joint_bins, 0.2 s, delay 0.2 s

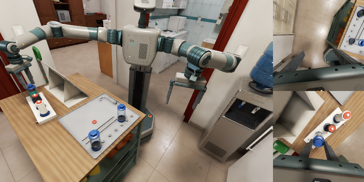R joints 107 69 -116 70 -80 82 81, 587 -665 185, 0 0 -100, 99 15 0, 50. L joints 94 55 -78 103 -85 104 -131, 587 345 298, 0 0 -100, 0 -100 0, 128. Torso joints 755. Base. Camera 1125 201 727, -79 -15 -60, -24 97 8

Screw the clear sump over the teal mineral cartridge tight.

125 129 133 127 127 129 44 99 128 128 128 128 128 128 128 255 128 128 128 128
